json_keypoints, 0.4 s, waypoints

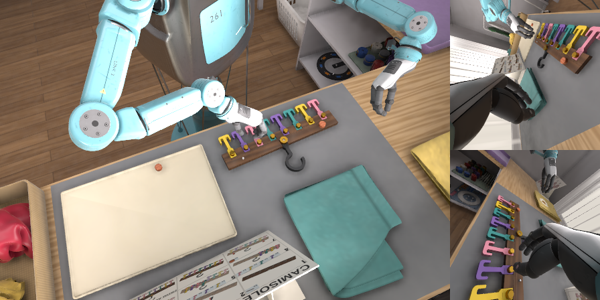R 355 -173 86, 1 0 -100, 83 55 1, 26, tips 15 26 124, 24 68 125, 6 67 125. L 635 96 147, 44 -26 -86, 34 93 -11, 10, tips 15 -34 124, 21 -59 125, 4 -59 125. Base. Camera 651 -587 880, -34 35 -87, 77 63 -5
{"right": {"points": [354.3, -172.7, 205.8, 336.1, -185.5, 85.6, 374.7, -159.8, 85.9], "thumb": [14.8, 26.0, 124.2], "index": [23.9, 67.8, 125.0], "middle": [6.4, 67.1, 125.2]}, "left": {"points": [581.9, 127.2, 249.8, 639.7, 110.4, 144.9, 629.5, 82.4, 148.1], "thumb": [14.9, -34.2, 124.5], "index": [21.1, -59.1, 125.1], "middle": [4.0, -59.3, 125.3]}, "base": [0.0, 0.0, 0.000]}

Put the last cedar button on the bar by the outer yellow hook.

{"right": {"points": [258.8, -308.9, 197.7, 246.4, -328.5, 77.7, 270.4, -288.8, 77.7], "thumb": [14.9, 25.9, 124.2], "index": [23.8, 67.8, 124.9]}, "left": {"points": [581.8, 127.1, 250.1, 639.6, 110.6, 145.1, 629.3, 82.1, 148.3], "thumb": [14.7, -34.1, 124.2], "index": [21.2, -59.3, 125.2], "middle": [4.0, -59.1, 125.0]}}
